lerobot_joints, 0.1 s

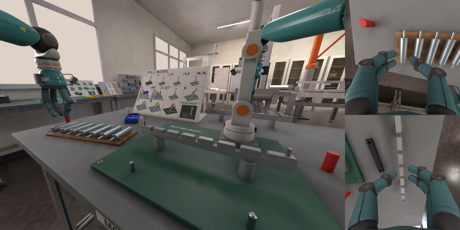R joints 106 57 -69 49 88 -92 46, 672 -342 97, 5 -3 -100, 86 -50 6, 24, tips 0 -21 145, 12 20 147, -12 20 147. L joints 107 71 -85 63 -78 83 -92, 618 396 62, 0 0 -100, -29 -96 0, 26, tips 0 22 146, 12 -21 147, -12 -21 147. Torso joints 399. Base. Head -2 15. Camera 191 -3 162, 97 -3 -26, -3 -100 0
{"right_j1.pos": 106.3, "right_j2.pos": 57.3, "right_j3.pos": -69.1, "right_j4.pos": 49.4, "right_j5.pos": 88.2, "right_j6.pos": -92.0, "right_j7.pos": 45.9, "right_grip.pos": 19, "right_thumb_x.pos": 0.0, "right_thumb_y.pos": -20.9, "right_thumb_z.pos": 145.0, "right_index_x.pos": 11.5, "right_index_y.pos": 20.1, "right_index_z.pos": 146.8, "right_middle_x.pos": -11.5, "right_middle_y.pos": 20.1, "right_middle_z.pos": 146.8, "left_j1.pos": 106.7, "left_j2.pos": 70.7, "left_j3.pos": -84.8, "left_j4.pos": 63.1, "left_j5.pos": -78.3, "left_j6.pos": 83.4, "left_j7.pos": -91.8, "left_grip.pos": 21, "left_thumb_x.pos": 0.0, "left_thumb_y.pos": 22.4, "left_thumb_z.pos": 145.7, "left_index_x.pos": 11.5, "left_index_y.pos": -20.7, "left_index_z.pos": 146.7, "left_middle_x.pos": -11.5, "left_middle_y.pos": -20.7, "left_middle_z.pos": 146.7, "t1.pos": 399.0, "forward.pos": 0.0, "left.pos": 0.0, "turn_left.pos": 0.0, "pan.pos": -1.8, "tilt.pos": 14.9}

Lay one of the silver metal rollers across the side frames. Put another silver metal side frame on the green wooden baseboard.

{"right_j1.pos": 105.7, "right_j2.pos": 57.2, "right_j3.pos": -69.1, "right_j4.pos": 49.5, "right_j5.pos": 88.1, "right_j6.pos": -91.5, "right_j7.pos": 46.1, "right_grip.pos": 19, "right_thumb_x.pos": 0.0, "right_thumb_y.pos": -20.3, "right_thumb_z.pos": 145.2, "right_index_x.pos": 11.5, "right_index_y.pos": 19.6, "right_index_z.pos": 146.3, "right_middle_x.pos": -11.5, "right_middle_y.pos": 19.6, "right_middle_z.pos": 146.3, "left_j1.pos": 106.8, "left_j2.pos": 70.6, "left_j3.pos": -85.8, "left_j4.pos": 63.2, "left_j5.pos": -77.9, "left_j6.pos": 82.5, "left_j7.pos": -91.4, "left_grip.pos": 21, "left_thumb_x.pos": 0.0, "left_thumb_y.pos": 22.2, "left_thumb_z.pos": 145.3, "left_index_x.pos": 11.5, "left_index_y.pos": -20.2, "left_index_z.pos": 146.7, "left_middle_x.pos": -11.5, "left_middle_y.pos": -20.5, "left_middle_z.pos": 146.8, "t1.pos": 399.2, "forward.pos": 0.0, "left.pos": 0.0, "turn_left.pos": 0.0, "pan.pos": -1.8, "tilt.pos": 14.9}
